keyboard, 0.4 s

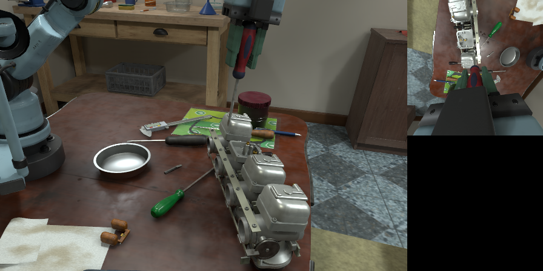R 75 152 582, -14 99 -5, -96 -14 -25, 32. Camera 424, 1 48 88, 100 -3 0

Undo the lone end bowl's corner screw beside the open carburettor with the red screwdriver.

> f1 k6 e49 l3 x10
